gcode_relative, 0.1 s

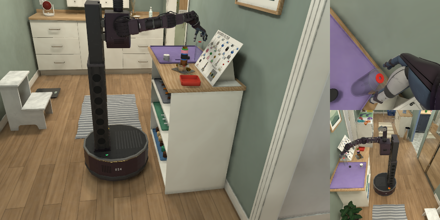R 665 113 1027, 1 -2 -100, 98 19 0, 73, tips 13 -4 105, 20 80 107, 5 83 105, -9 34 51, -18 33 46. Base. Camera -31 -1793 1463, 20 86 -46, 98 -21 5

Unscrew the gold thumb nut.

G91 G1 X-11.7 Y-13.3 Z11.4 A0.0 B0.0 C-4.0 S69.5
M100 (thumb) 0.0 1.2 -0.1
M100 (index) -0.2 -1.2 -0.1
M100 (middle) 0.0 -1.3 -0.3
